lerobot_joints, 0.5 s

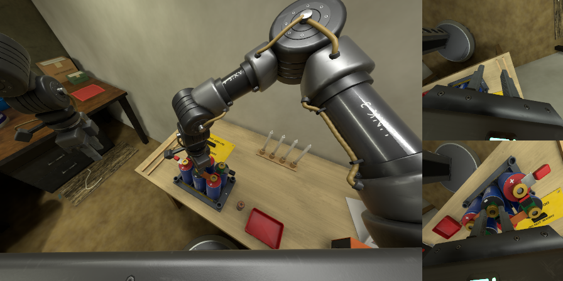R joints 112 -11 -115 106 -56 13 -95, 400 46 190, 0 0 -100, 86 51 0, 27. L joints 133 55 -125 129 -77 20 -88, 404 371 297, 0 0 -100, 92 38 0, 37. Torso joints 803. Base. Camera 128 0 675, 65 -1 -76, -1 -100 0
{"right_j1.pos": 112.1, "right_j2.pos": -10.8, "right_j3.pos": -115.4, "right_j4.pos": 106.2, "right_j5.pos": -56.0, "right_j6.pos": 12.8, "right_j7.pos": -94.9, "right_grip.pos": 24, "left_j1.pos": 133.1, "left_j2.pos": 54.8, "left_j3.pos": -124.6, "left_j4.pos": 129.2, "left_j5.pos": -77.3, "left_j6.pos": 19.6, "left_j7.pos": -88.4, "left_grip.pos": 34, "t1.pos": 802.6, "forward.pos": 0.0, "left.pos": 0.0, "turn_left.pos": 0.0}

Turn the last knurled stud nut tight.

{"right_j1.pos": 106.9, "right_j2.pos": -8.6, "right_j3.pos": -109.0, "right_j4.pos": 105.6, "right_j5.pos": -64.8, "right_j6.pos": 10.1, "right_j7.pos": -28.1, "right_grip.pos": 0, "left_j1.pos": 133.2, "left_j2.pos": 54.7, "left_j3.pos": -124.5, "left_j4.pos": 129.2, "left_j5.pos": -77.3, "left_j6.pos": 19.7, "left_j7.pos": -88.3, "left_grip.pos": 34, "t1.pos": 801.9, "forward.pos": 0.0, "left.pos": 0.0, "turn_left.pos": 0.0}
